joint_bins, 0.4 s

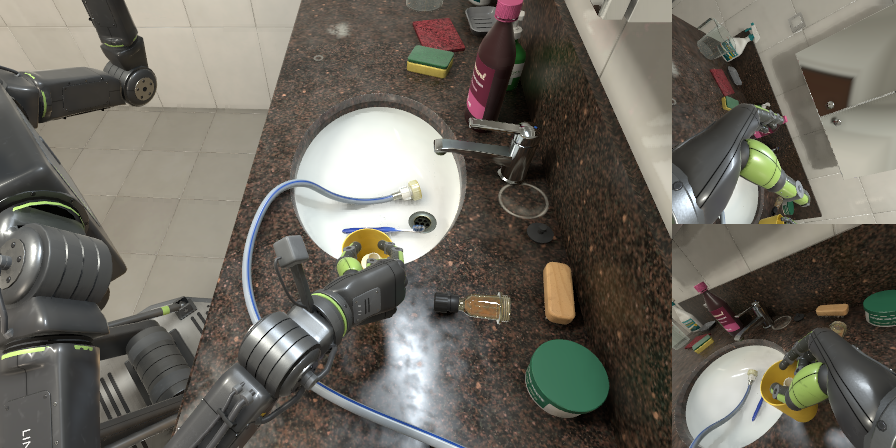R joints 120 124 -106 130 88 -41 66, 376 -399 957, 53 69 -49, 79 -61 1, 11, tips 15 28 124, 15 65 125, 7 44 68, -10 41 60, -21 41 55. L joints 58 19 4 121 66 -84 109, 453 117 1218, 11 -98 17, -98 -8 19, 96, tips 15 12 123, 21 -106 124, 4 -106 125, -13 -107 122, -28 -104 102. Torso joints 280. Camera 138 -654 1463, 36 50 -79, 77 -63 -5

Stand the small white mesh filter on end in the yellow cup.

128 126 132 128 130 125 130 31 128 128 128 128 128 128 128 128 131 128 128 131 128 128 129 128 128 128 128 128 128 128 255 128 128 128 128 128 128 128 128 128 128 128 128 128 128 128 128
